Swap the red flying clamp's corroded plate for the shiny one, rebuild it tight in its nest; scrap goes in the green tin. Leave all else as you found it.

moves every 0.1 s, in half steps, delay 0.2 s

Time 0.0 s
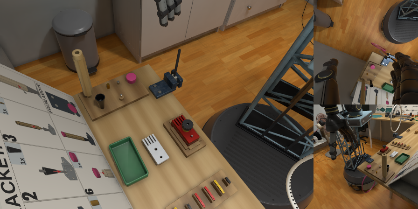C556 R498594397500600500581500442152t500408676i530590678m500590678r470590678e589455400

hold
Ri500503499r500503499
Ri500513494r500513494
Ri500520490r500520490
Ri500528483r500528483
Ri500521485r500521485
Ri500511491r500511491
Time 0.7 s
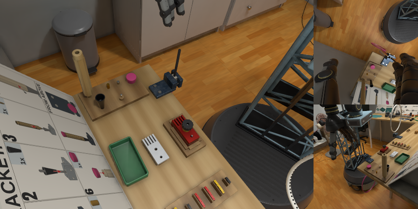C556 R498594397500600500581500442152t500408676i530611668m500590678r470611668e589455400

Ri500505496r500505496
Ri500509492r500509492
Ri500507494r500507494
R504498492t500504500m500497500
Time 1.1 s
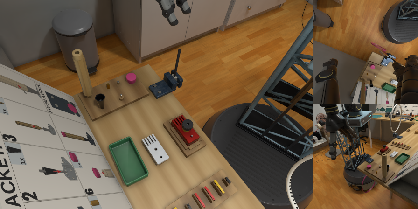C556 R498594397500600500581500442152t500407676i530621661m500590678r470621661e589455400

R509496480500502500500t500507500m500493500
R518490457500508500500t500510500m500490500
R527486435500514500500t500510499m500490499
R533486421500522500500t500510499m500490499
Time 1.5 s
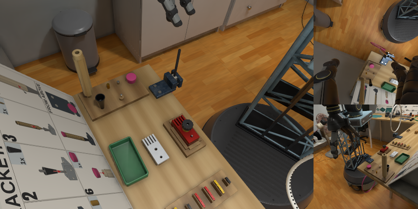C556 R500593392500600500579500439145t500414676i530625657m500583679r470625657e591453397

R535488417500530500500t500508500m500490500
R535492415500534500500t500507500m500490500
R534496413500536498500t500506500m500489500
R535500415500536498500t500507500m500489500
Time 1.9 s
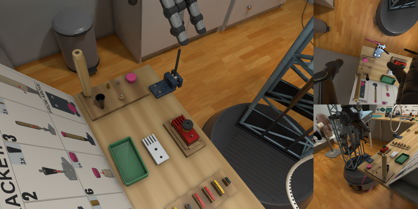C556 R506591377499600500567501426124t500424676i530625657m500571678r470625657e594448389

R535502417498536500500t500507500m500489500
R537504414498536500500t500508499m500489500
R537508414498536500500t500508500m500488500
R535516417500534500500t500509500m500488500
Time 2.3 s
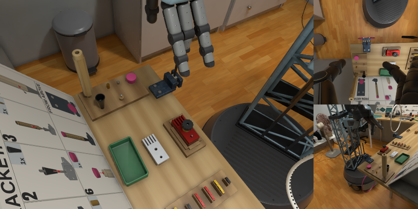C556 R515591355499600501541501409100t500433676i530625657m500556678r470625657e598444375

R533522419500534498500t500509500m500488500
R531536425498536498500t500509500m500489500
R529552433498536500500t500509500m500489500
R526564443500534500500t500509500m500488500e455518478
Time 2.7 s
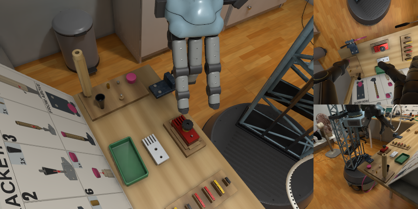C556 R521595339500600501518501402080t500441676i530625657m500544678r470625657e597443368

R522572451500532500500t500510500m500495500e445524476
R516570461498526500500t500511500m500495500
R513558467498516500500t500512500
R511544476498508502500t500512500
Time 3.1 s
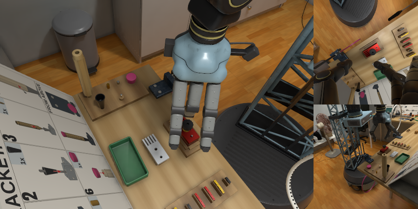C556 R526612326500600501490501400057t500453676i530625657m500533678r470625657e585449360

R507530486t500504500
R506516492500500500500t500507498i500498501m500487497r500498501
Rt500502500i500500499m500499500r500500499
Rt500505500i500501499m500502501r500501499
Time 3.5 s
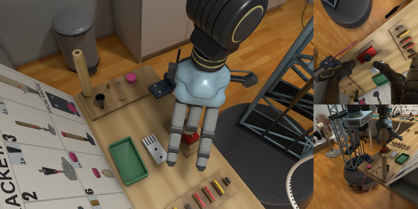C556 R528619323500600500486500401043t500462676i530624658m500528678r470624658e579452356

hold
hold
Rm500501500
hold
hold
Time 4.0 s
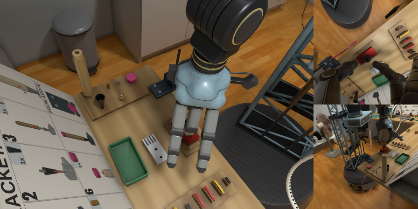C556 R528619322500600500487500401040t500467676i530625657m500530678r470625657e579452356

R504502500500512500500t500502500m500498500
R508504502500526500500i500499501m500496499r500499501
R510506500500532500500t500506498i500495504m500490497r500495504
R508506500500534500500t500501500i500499500m500498500r500499500
R508506502500532500500i500501499m500503501r500501499
